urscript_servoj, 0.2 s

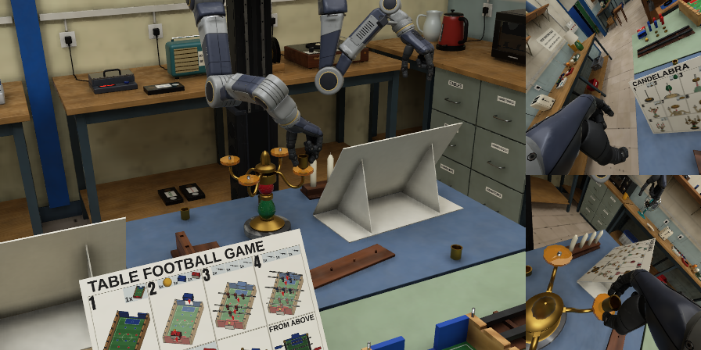R joints 3 36 -8 62 42 -103 -94, 495 -95 237, 0 0 -100, -25 97 0, 30, tips 16 25 124, 23 70 125, 7 70 126, -10 41 65, -21 39 60. L joints -11 12 69 134 9 -106 -27, 303 401 367, 1 0 -100, -88 -47 0, 43, tips 15 -7 124, 15 -87 126, 6 -44 74, -10 -40 66, -21 -39 60. Torso joints 836. Base. Camera 1809 -739 811, -85 34 -39, 38 92 -3
servoj([0.0562, 0.6341, -0.1312, 1.0833, 0.7326, -1.7978, -1.6373]) # right
rq_move(174) # right
set_thumb([0.016, 0.025, 0.124]) # right
set_index([0.023, 0.070, 0.125]) # right
set_middle([0.007, 0.070, 0.126]) # right
set_ring([-0.010, 0.041, 0.065]) # right
set_little([-0.021, 0.039, 0.060]) # right
servoj([-0.1937, 0.2012, 1.1973, 2.3410, 0.1504, -1.8479, -0.4764]) # left
rq_move(141) # left
set_thumb([0.015, -0.007, 0.124]) # left
set_index([0.015, -0.087, 0.126]) # left
set_middle([0.006, -0.044, 0.074]) # left
set_ring([-0.010, -0.040, 0.066]) # left
set_little([-0.021, -0.039, 0.060]) # left
set_torso([0.836])
set_base([0.000, 0.000, 0.0000])

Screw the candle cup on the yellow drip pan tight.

servoj([0.0541, 0.6366, -0.1314, 1.0799, 0.7310, -1.7946, -1.6349]) # right
set_index([0.024, 0.069, 0.125]) # right
set_middle([0.007, 0.069, 0.126]) # right
set_little([-0.021, 0.039, 0.059]) # right
servoj([-0.1941, 0.2022, 1.1960, 2.3398, 0.1484, -1.8471, -0.4761]) # left
set_base([0.000, 0.000, 0.0002])
